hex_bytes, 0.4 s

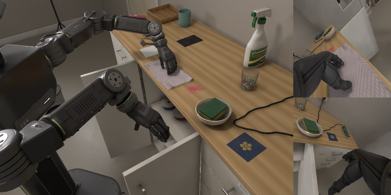R -54 547 494, 0 100 0, 94 0 -35, 81, tips 13 -10 103, 18 89 104, 3 90 105, -11 90 102, -24 88 86. L 12 666 995, 0 100 0, -45 0 89, 50, tips 12 -8 105, 18 -71 106, 4 -71 106, -11 -71 102, -23 -73 91. Camera 1562, -8 64 76, 99 13 0

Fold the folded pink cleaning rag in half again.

80080080080080080000080080080080080080080080080080080080080080080080A804824800800800605800800800800800800800800800800800800800800800
